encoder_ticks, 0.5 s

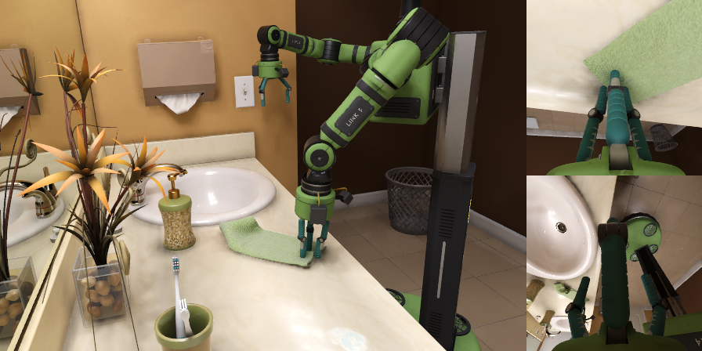R joints 96 3 -78 70 -89 103 -111, 496 42 1054, 0 0 -100, 0 -100 0, 102. L joints 54 124 -107 111 99 -34 68, 126 565 819, 9 0 -100, 100 1 9, 24. Torso joints 724. Camera -198 1319 1272, 48 -82 -32, -87 -49 -4
3135,2078,1162,2850,1038,3225,780,102,2667,3462,825,3306,3171,1658,2823,24,724

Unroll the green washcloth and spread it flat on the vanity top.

3136,2075,1161,2847,1037,3226,779,102,2661,3450,821,3300,3165,1665,2856,8,724
